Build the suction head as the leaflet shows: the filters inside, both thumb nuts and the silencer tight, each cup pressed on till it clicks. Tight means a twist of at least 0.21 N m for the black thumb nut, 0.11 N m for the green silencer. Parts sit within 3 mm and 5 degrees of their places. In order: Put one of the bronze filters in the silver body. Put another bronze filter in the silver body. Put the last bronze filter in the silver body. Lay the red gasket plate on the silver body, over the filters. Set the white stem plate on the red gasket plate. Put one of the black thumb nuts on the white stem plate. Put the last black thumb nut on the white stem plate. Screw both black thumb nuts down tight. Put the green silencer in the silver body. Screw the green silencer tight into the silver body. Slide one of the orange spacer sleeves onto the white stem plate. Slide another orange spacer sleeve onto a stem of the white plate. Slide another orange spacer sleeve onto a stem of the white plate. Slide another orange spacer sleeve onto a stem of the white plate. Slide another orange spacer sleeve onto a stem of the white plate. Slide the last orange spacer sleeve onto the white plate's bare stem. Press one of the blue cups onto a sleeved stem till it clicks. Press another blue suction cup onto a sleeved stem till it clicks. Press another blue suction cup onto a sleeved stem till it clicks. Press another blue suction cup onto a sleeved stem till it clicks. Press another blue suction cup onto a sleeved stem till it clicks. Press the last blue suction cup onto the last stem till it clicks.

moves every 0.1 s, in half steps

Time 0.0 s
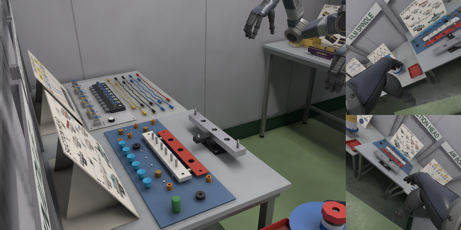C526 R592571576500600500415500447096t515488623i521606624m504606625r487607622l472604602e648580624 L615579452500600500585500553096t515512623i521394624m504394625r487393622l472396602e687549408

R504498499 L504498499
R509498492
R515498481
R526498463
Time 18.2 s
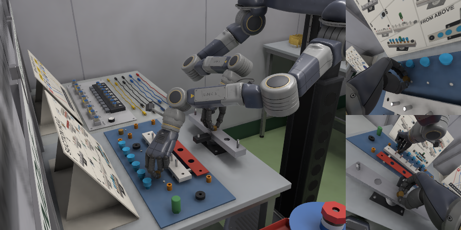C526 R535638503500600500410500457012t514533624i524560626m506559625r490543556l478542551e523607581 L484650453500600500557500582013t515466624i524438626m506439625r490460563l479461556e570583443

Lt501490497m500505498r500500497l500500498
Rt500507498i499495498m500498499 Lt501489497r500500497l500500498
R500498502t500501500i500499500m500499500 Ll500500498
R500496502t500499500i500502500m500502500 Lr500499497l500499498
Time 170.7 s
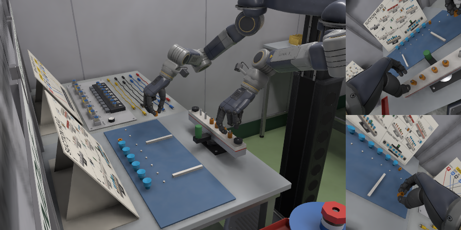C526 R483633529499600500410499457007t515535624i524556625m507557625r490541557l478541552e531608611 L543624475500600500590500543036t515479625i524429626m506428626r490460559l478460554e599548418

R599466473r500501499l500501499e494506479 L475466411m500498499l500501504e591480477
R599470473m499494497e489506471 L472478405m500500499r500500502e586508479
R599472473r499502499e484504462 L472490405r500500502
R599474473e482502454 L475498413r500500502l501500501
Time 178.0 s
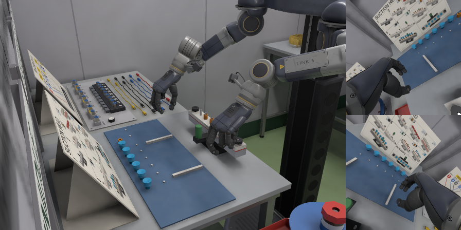C526 R488624512500600501410501457028t515525624i524568626m506569626r490541565l479539560e521603595 L533623442500600501590500543038t514480625i524427626m506427625r490460566l479461559e622547414

R401526490r500499501e489488494
R401530488e487486486
R401532488e486484480
R403536490e488484476
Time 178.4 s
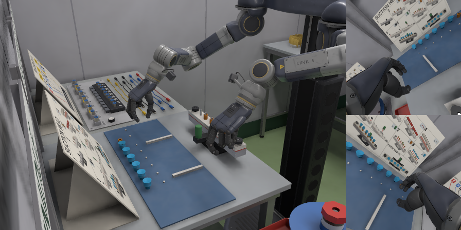C526 R466630509501600501410501457028t515525624i524568626m506569626r490540566l479539560e518600592 L533623442500600501590500543038t514480625i524427626m506427625r490460566l479461559e622547414

R407538489e487484470
R417540490
R430538494
R451532496
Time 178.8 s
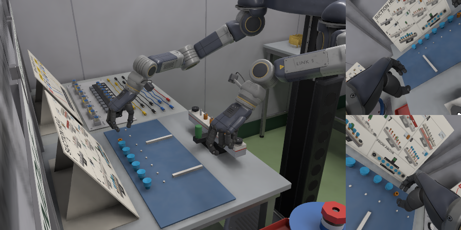C526 R449639507501600501410501457028t515525624i524568626m506569626r490540566l479539560e515596585 L533623442500600501591500543038t514480625i524427626m506427625r490460566l479461559e622547414

R471526499
R488518500
hold
R502502502
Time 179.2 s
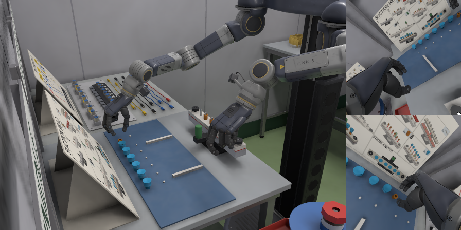C526 R446642507500600500410500457028t515525624i524568626m506569626r490540566l479539560e515596583 L533623442500600501591500543038t514480625i524427626m506427625r490460566l479461559e622547414

hold
hold
R502512500
R502524500
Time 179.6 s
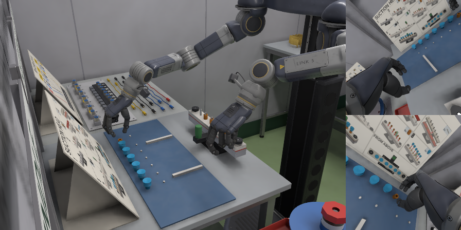C526 R446644507500600501410500457028t515525624i524568626m506569626r490540566l479539560e515597583 L533623442500600501591500543038t514480625i524427626m506427625r490460566l479461559e622547414

R502532502
R502532502
R504526501
R502516502
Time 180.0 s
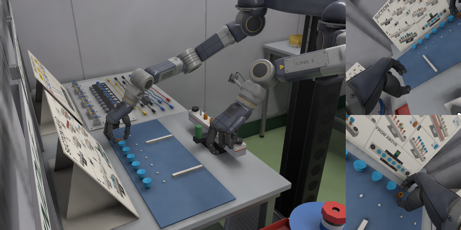C526 R446650506500600501410500457028t515525624i524568626m506569626r490540566l479539560e517599582 L533623442500600501591500543038t514480625i524427626m506427625r490460566l479461559e622547414

R500508502
R502502502
hold
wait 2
Rt500505500i500494500m500495500
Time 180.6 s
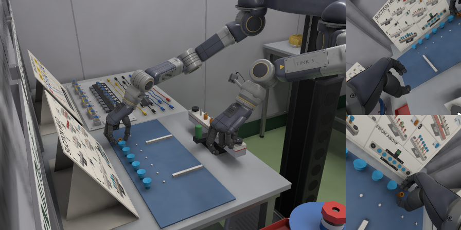C526 R446651506500600501410500457028t515525624i524568626m506569626r490540566l479539560e517600582 L533623442500600501591500543038t514480625i524427626m506427625r490460566l479461559e622547414

hold
Rt500505500i500494500m500494500
Rt500504500i500494500m500494500
Rt500504500i500494500m500494500
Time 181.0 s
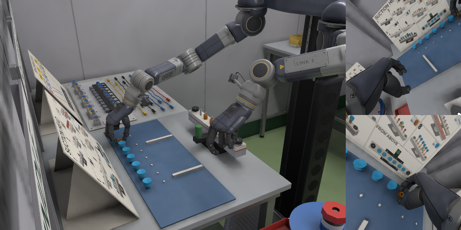C526 R446651506500600501410500457016t515531624i524561626m506562626r490540566l479539560e517600582 L533623442500600501591500543038t514480625i524427626m506427625r490460566l479461559e622547414

Rt500504500i500494500m500494500
Rt500504500i500494500m500494500
Rt500501499i500498499m500499499
Rt500506498i499497498m500498498l500500499
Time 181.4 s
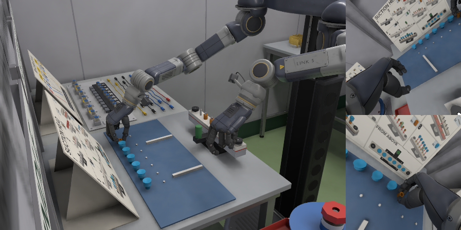C526 R446651506500600501410500457010t515532625i524556626m506557626r490540566l479539560e517600582 L533623442500600501591500543038t514480625i524427626m506427625r490460566l479461559e622547414

Rt501511497i498496498m500496498r500500497l500500497
Rt501513496i498495498m499495498l501500497
Rr500500497
R502488502i499493498m499494497r500500497l501501498 L492500503
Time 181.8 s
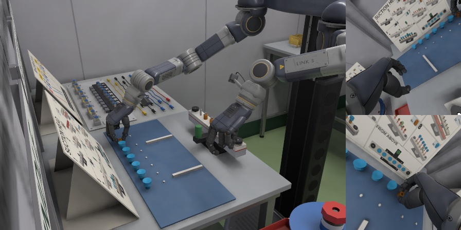C526 R446651506500600501410500457008t515534624i523557625m506558626r490540563l479539557e517600582 L533623442500600501591500543038t514480625i524427626m506427625r490460566l479461559e622547414

R502472502l501500498e492486503 L475504508
R511448504r500500497l500500498e490482512 L452508516
R525426506t501508498i499495498r500500497l500500498e489482520 L427510524
R545418513t502509498i499494498l500500498 L410512531
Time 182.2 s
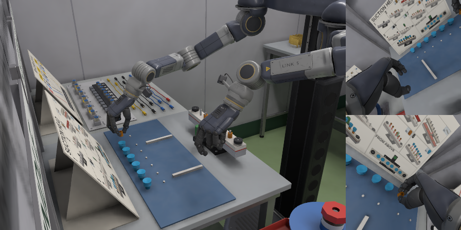C526 R449640507499600500410499457007t515535624i524556626m506557625r490540560l479540554e515597585 L523625445500600501591500542038t514480625i524427626m506427625r490460566l479461559e611550415

R566422517t502510497r500501497l500501498 L402514533
R583434521l500501498 L400516533e402524535
R593448523 L400518531
R598458526i498494498r499501499l500501499e514512532 L400518531
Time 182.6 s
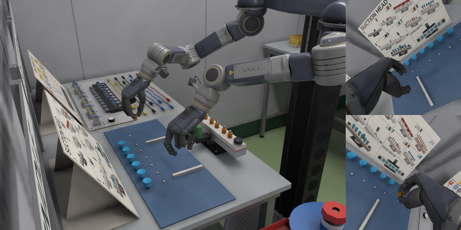C526 R465626511499600500410499457006t515535624i524556626m506557625r490541557l479541552e517598593 L501629452501600501591499542038t514480625i524427626m506427625r490460566l479461559e589555422

R602468525e515512528 L402520531
R606476525e516516524 L402522531
R608484524r500502499e517520517 L404524530
R608488524e518520513 L411524527
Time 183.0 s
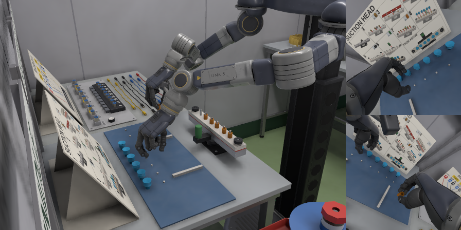C526 R487620516499600500410499457007t515535624i524556626m505557625r490542556l478542551e521602599 L479634459501600501591499542038t514480625i524427626m506427625r490460566l479461559e572562436

R608494524e520522509 L427524522
R608498524e519524505 L448524515
R608504524e519524503 L469520507
R599510522e520522501 L484512503
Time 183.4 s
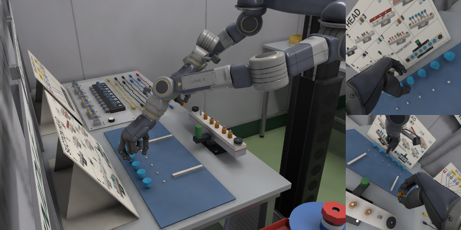C526 R510620522499600500410499457007t515535624i524556626m505557625r490543556l478542551e526607601 L466639463501600501591499542038t514480625i524427626m506427625r490460566l479461559e563568448

R584514516e520522499
R563516512e518520497 L502500500
R538518508e515514504
R519514505e509508505
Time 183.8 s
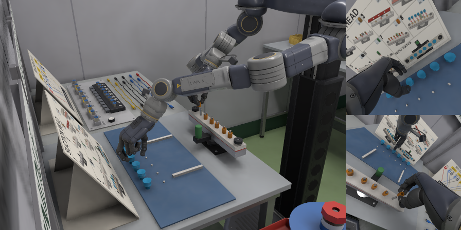C526 R523623525499600500410499457006t515535624i524556626m505557625r490543556l478542551e530612601 L465640463500600501591500542038t514480625i524427626m506427625r490460566l479461559e562568449

R509506503
hold
R504500499
hold
hold
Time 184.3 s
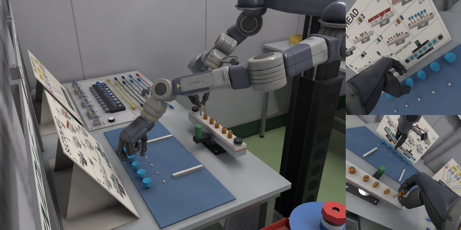C526 R524624525500600500410500457007t515535624i524556626m505557625r490543556l478542551e530612602 L465640463500600501590500543038t514480625i524427626m506427625r490460566l479461559e562568449

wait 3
R502498500i498493497 L504500499
hold
L504498499
hold
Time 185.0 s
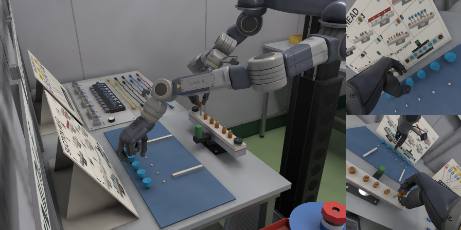C526 R524624525500600500410500457007t515535624i524556625m505557625r490543556l478542551e530612602 L465640462500600501590500543038t514480625i524427626m506427625r490460566l479461559e562569449

hold
R502502498 L504510499
R501506496 L504524499
R503506495 L504532499
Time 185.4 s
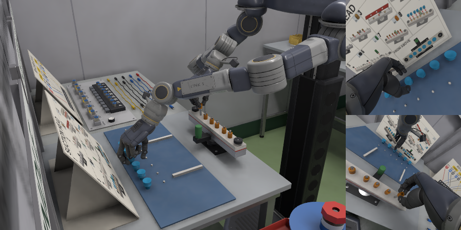C526 R524625524500600501410500457007t515535624i524556625m505557625r490543556l478542551e530612601 L465644462500600501591500542038t514480625i524427626m506427625r490460566l479461559e562570449

R502506500 L504534499
R502508500 L504526499
R504508499 L504516499
R504506501 L504508499
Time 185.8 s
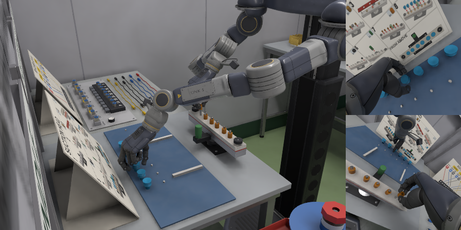C526 R524626524499600500410500457006t515535624i524556625m505557625r490543556l478542551e531613602 L466649462500600501590500543038t514480625i524427626m506427625r490460566l479461559e562574450

hold
hold
hold
R504498501
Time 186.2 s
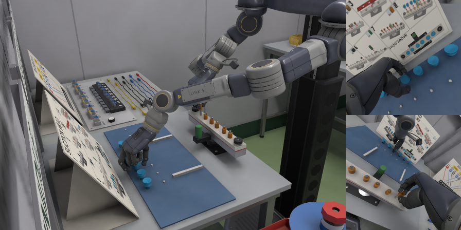C526 R524626524500600500410500457006t515535624i524556625m505557625r490543556l478542551e531613602 L466649462500600501590500543038t514480625i524427626m506427625r490460566l479461559e562574450

R504494501
R506496501
hold
R506500499
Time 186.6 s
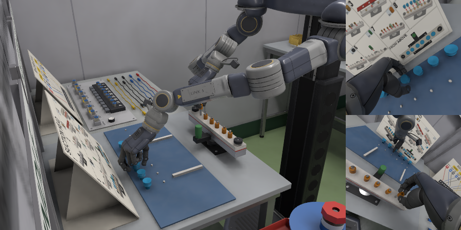C526 R525626525500600500410500457006t515535624i524556625m505557625r490543556l478542551e531613602 L466649462500600501591500543038t514480625i524427626m506427625r490460566l479461559e562574450

R504504499
R504508501 L502498502
R502508502
hold
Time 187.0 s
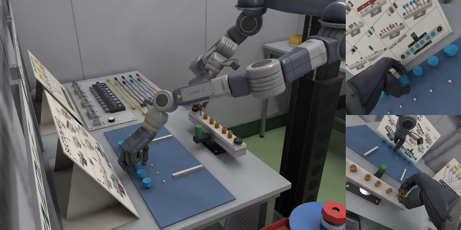C526 R525627525500600500410500457006t515535624i524556625m505557625r490543556l478542551e532613603 L466649462500600501591500543038t514480625i524427626m506427625r490460566l479461559e562574451

hold
hold
R504502499 Lt501494499i500506499m500505500
R502506500m501496498
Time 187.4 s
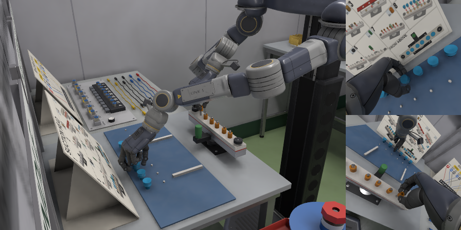C526 R525628524500600500410500457006t515535624i524556625m505557625r490543556l478542551e532614603 L466649462500600501590500543033t515477624i524430625m506429625r490460566l479461559e562574451

R502510500 Lt500494500i500506500m500505500
R502510502 Li500504500m500505500
R504508501 Lt500497500i500504500m500505500
R504508499 Lt500496500i500505500m500505500
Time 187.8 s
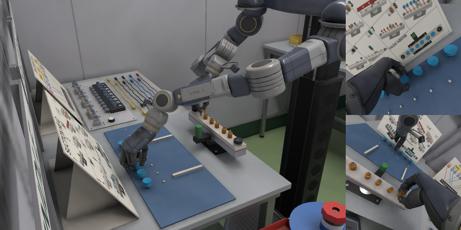C526 R525630525500600500410500457007t515535624i524556625m507557625r490543556l478542551e534614604 L466649462500600501591500543022t515473624i524435625m506435625r490460566l479461559e562574451

R504510499 Lt500495500i500504500m500505500
R502510500 Lt500501500i500505500m500505500
R502510500 Lt500497499i500501499m500501499
R504510501 Lt501491497i499502499m500502498r500500498l500500499
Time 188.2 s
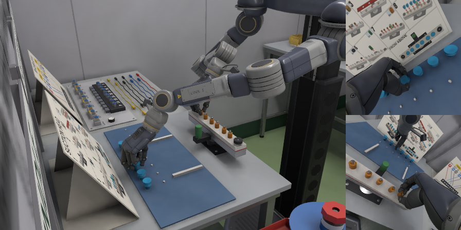C526 R525632525500600500410500457007t515535624i524556625m507557625r490543556l478542551e535615605 L466649462500600501591500543019t515473625i524438625m507438625r490460566l479461559e562574451

R504506501 Lt501486496i499503499m500503498r500500497l500500497
R502502500 Lt501488497i499504499l501500497
Li499506498m499505498r500500497
Lt501491498m499506498r500500497l501499498
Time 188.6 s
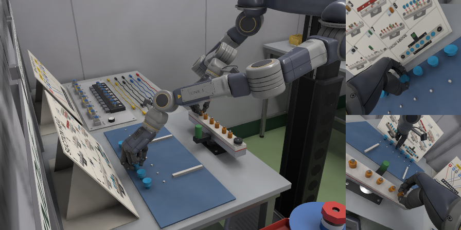C526 R525633525500600500410500457007t515535624i524556625m507557625r490543556l478542551e535615606 L466649462500600501591500543016t515469624i524438625m506438625r490460562l479461556e562574451

Ll500500498
Rt502505499i499496499m500497499 Lr500500497l500500498
R504498499t500501500i500500501m500500501 Lm500504499l500500498
R504496499t500499500i500502500m500502500 Lr500499497l500499498
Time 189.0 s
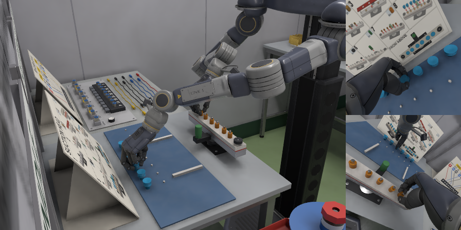C526 R525633525500600500410500457009t514534624i524557626m507558626r490543556l478542551e535615606 L466649462500600501591500543015t515469624i523439625m506439625r490460559l479460553e562574451

R502496500t500498500i500503500m500503500
R498488502t500496500i500504499m500504499e490492500 L506488501
R493476505t500492500i500510500m500509500r500499502l500499501e486488498 L509472503t500490498r500499499l500499498
R474472516t500488500i500514500m500513500r500496503l500499504e492486513 L526456512
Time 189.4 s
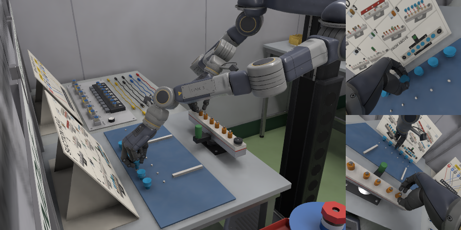C526 R523629525500600500410500456022t514528624i524564625m507565625r490542557l478541552e534614605 L467645463500600501590500543015t515469624i523438625m506439625r490459557l478459552e563572449

R444476532t501491500r500499505l500499503e502482538 L553446528e523454456
R422484544r500499504l501499505e509480553 L577446538m500505498r499499499e530450450
R413490547r500501505l501499504e513482555 L589452544e533456454
R406494544l501499504e514482546 L595458547e530462462
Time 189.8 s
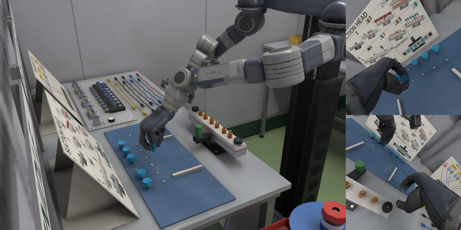C526 R506626535500600500410500457037t515521624i524573626m507574625r490541563l479539558e535610615 L483634471499600500591501543015t515468624i523439625m506439625r490458556l478458551e569562439

R403498541r500500503e508480535 L597462547e527466469
R402502533r500500502e496480523 L597466547e524470476
R398506521l500500501e483480507 L597468549e519474483
R401508502r500499501e470478489 L598468550e514476487
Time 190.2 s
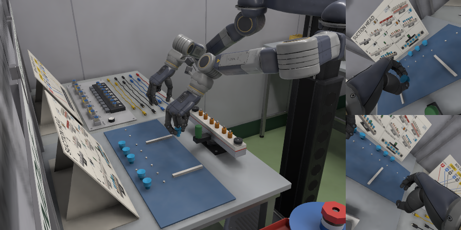C526 R486627541500600500410501457038t515521624i524573626m507574625r490541565l479539559e534605621 L501628480499600500591501543015t515468624i523439625m506439625r490458556l478458551e575555433

R407508479e461478472 L598472550e509478494
R419510455e452478453 L600476550e504482499
R432514432e447478438 L600478550e499486504
R445516414e447480426 L593484545e491492510
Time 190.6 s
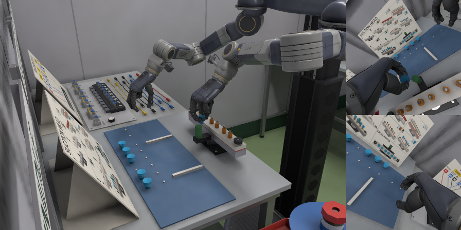C526 R465630530501600501410501457038t515521624i524573626m507574625r490540566l479539560e524600612 L525622493499600500590501543015t515468624i523439625m506439625r490458556l478458551e576551432

R459514403e454480417 L582490539e488498514
R471514397e461480411 L562498532e484504515
R476514394e466480406 L540508522e486508513
R482518393e474480403 L522510512
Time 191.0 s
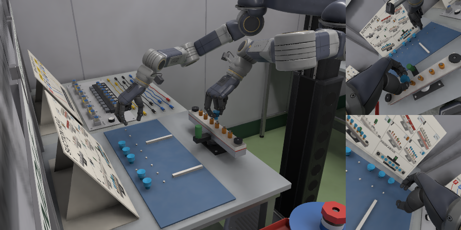C526 R458634508501600501410501457038t515521624i524573626m507574625r490540566l479539560e515595593 L536622498499600501590500543015t515469624i523438625m506439625r490458556l478458551e573551435

R488520393e483480401 L511504504
R491518400
R496518416
R498518438
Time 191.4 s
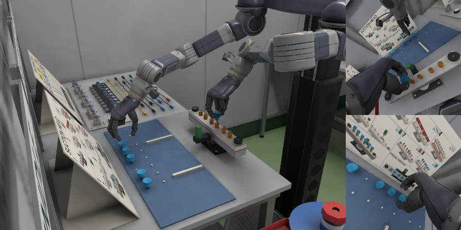C526 R455638489500600501410501457038t515521624i524573626m507574625r490540566l479539560e513591573 L537623498500600501590500543017t515470625i524438625m506438625r490458556l478458551e573551435

R502516461
R503512481
R503504493
hold
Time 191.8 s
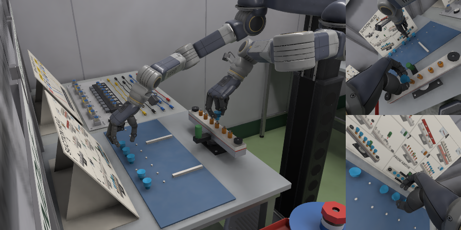C526 R454640485500600501410500457038t515521624i524573626m507574625r490540566l479539560e514590568 L537623498500600501591500543017t514470625i524438625m506438625r490458556l478458551e573551435

hold
hold
R504512499 L502502502
R504524499 L502506502
R504532501 L500508502
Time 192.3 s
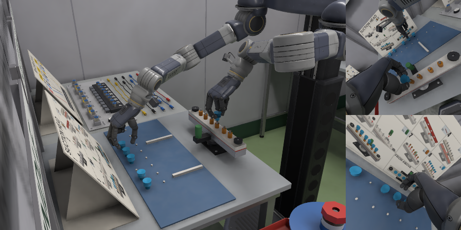C526 R455643485500600501410500457038t515521624i524573626m507574625r490540566l479539560e514592567 L537623499500600501590500543018t514471625i524438625m506438625r490458556l478458551e573552435

R504534501 L500508502
R504526501 L502508502
R502516502 L502508502
R502506502
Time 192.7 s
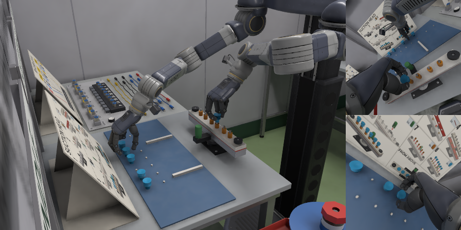C526 R455649485500600501410500457038t515521624i524573626m507574625r490540566l479539560e515594567 L537625499500600501590500543018t514471625i524438625m506438625r490458556l478458551e572553435

hold
hold
hold
Lt502488496i499505499r500499499
hold
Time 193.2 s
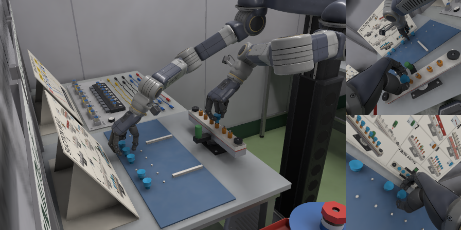C526 R455649485500600501410500457038t515521624i524573626m507574625r490540566l479539560e516594567 L537625499500600501591500543018t515471625i524438625m506438625r490458556l478458551e572553435

hold
hold
Rt500504500i500495500m500496500 L502506502t501485496i499507498m500507497r500500501l500500501
Rt500510500i500494500m500490500 L502512502t502476491i498512496m499511495
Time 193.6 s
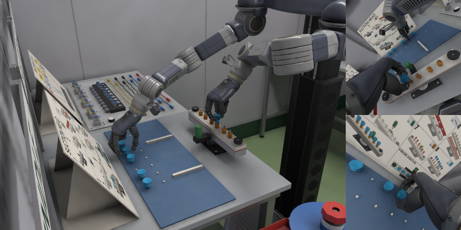C526 R455649485500600501410500457036t515521624i524572626m507573625r490540566l479539560e516594567 L537626499500600501591500543018t515470624i524437625m506438625r490457556l478458551e572554436

Rt500504500i500494500m500495500 L502516500t503470488i498515495m499514493
Rt500504500i500494500m500495500 L502516500t503469487
Rt500499500i500499500m500499500 L502516500r500500499
Rt500508499i499496499m499495499r500500499l500500499 L502516500t503470488
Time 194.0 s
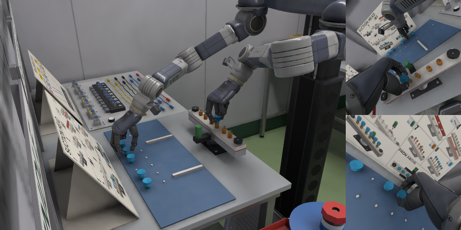C526 R455649485499600500410500457023t515527624i524565626m507565625r490540566l479539560e516594567 L537627499499600501591500542016t515469624i524438625m505438624r490457557l478458551e572555435

Rt500502500i500499500m500498500r500500501l501500500
Rt500506499i500495499m500497499r500501500l500500499
Rt501514496i499492498m500493497r500501498l500500498 L502508500
Rt502518494i499490497m499491496r500500497l501500497 L502500500
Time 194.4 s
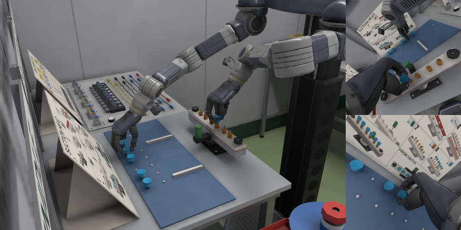C526 R455649485500600500410500457018t515530624i524563625m506564625r490541565l478539559e516594566 L537627499499600501591500542016t515469624i524438625m505438624r490457556l478458551e572555435

Rt501514495i499493497m499493497r500500497 L500496500
Rt501512497i499492498m500493498r500500497l501501497 L500492500
Rt500506499i499496499m500496499r500500497
Rt500505499r500500497l500500498
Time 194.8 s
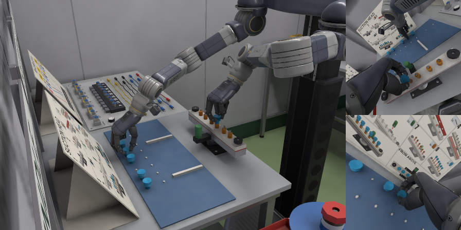C526 R455649485500600501410500457015t515531624i524561625m506562625r490540561l479540555e516594567 L537627499500600501591499542016t515470624i524438625m505438624r490457556l478458551e572555435

Rt500504499m500498500r500500497l500500498
R502498502t500503499i500498500m500499500
Rr499501499l500501499 Lt502477492i498511496m500511496
Rt501506499m500498499r499501499l500501499 Lt501492498i499504499m500504499
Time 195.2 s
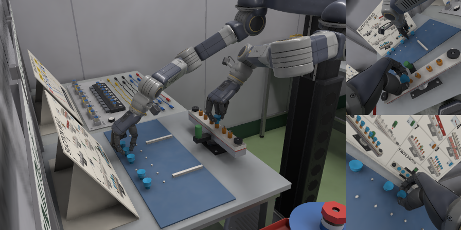C526 R455649485500600501410500457017t515530624i524562625m506562625r490541559l479540553e515594567 L537627499500600501591500543016t515470624i524438625m505438625r490457556l478458551e572555435

Ri499497499 L502496500t500501500i500499500m500499500
Rt501507499i499496499m500496499r500501499l500501499 L502496502t500502500i500498500m500498500
Ri499495499r500501499 L502496502t500502500i500496500m500496500e499488504
Rr500501499 L502494502t500503500i500496500m500496500e500490502
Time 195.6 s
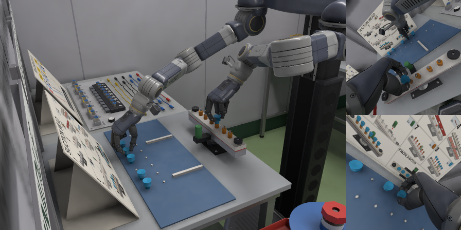C526 R455649485500600501410500457016t515531624i523562626m506562625r490542558l478542552e516594567 L537626499500600501590500543022t515473624i524436625m505436625r490457556l478458551e572553436

L502492500t500508500i500491500m500491500r500500503l501502502
L503484491r500501504l500501503
R502496502 L501476480t500504500m501495500r500502507l501502506
R507482503e495490505 L498478450i499498500r500501504
